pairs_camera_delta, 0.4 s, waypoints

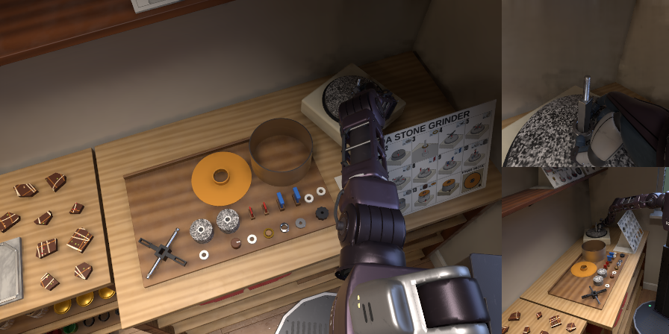R 343 -234 1301, -43 11 90, 56 -75 36, 15, tips 14 20 91, 16 57 92, 5 38 53, -8 36 47, -18 35 43. Base. Camera 1156, -7 -47 -88

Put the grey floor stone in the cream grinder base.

position x=+0 y=+3 z=+4 rotation rx=-0.4 ry=+0.2 rz=+0.1 grip=+3 thumb thumb_x=+0 thumb_y=-4 thumb_z=+0 index index_x=+0 index_y=+3 index_z=+0 middle middle_x=+0 middle_y=+0 middle_z=+0 ring ring_x=+0 ring_y=+0 ring_z=+0 little little_x=+0 little_y=+0 little_z=+0 | base forward=+0 left=+0 turn_left=+0.0
